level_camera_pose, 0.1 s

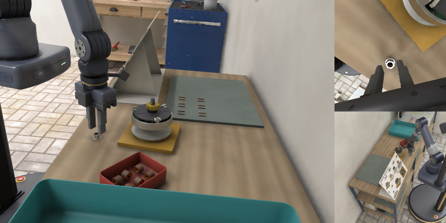R -167 409 720, 0 100 0, 80 0 -61, 30. Base. Camera 445, 3 44 90, 100 -7 0
R458602430500600500580500439030 B500500500

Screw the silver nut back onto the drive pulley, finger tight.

R458606430500600500580500439030
